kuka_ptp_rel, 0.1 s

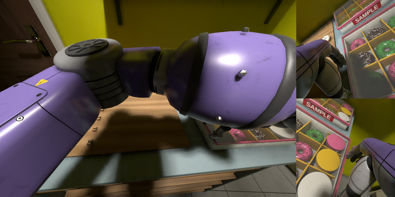R joints 116 112 -73 118 -91 57 -166, 408 -482 56, 1 1 -100, 100 -10 1, 91, tips 11 -4 124, 21 101 125, 4 102 125, -13 102 122. L joints 136 -19 -85 96 66 -112 116, 392 -203 59, 0 3 -100, -99 -14 -1, 60, tips 6 -10 124, 19 -86 125, 6 -85 125, -10 -41 64. Torso joints 233. Base. Camera 221 -6 323, 76 -5 -65, -7 -100 0

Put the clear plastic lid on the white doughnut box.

R: PTP_REL {A1 -0.01, A2 -0.17, A3 0.26, A4 -0.25, A5 0.22, A6 0.45, A7 -0.20}
R: GRIP(90.0)
L: PTP_REL {A1 0.08, A2 -0.11, A3 0.15, A4 -0.21, A5 0.19, A6 -0.20, A7 -0.08}
L: GRIP(59.8)
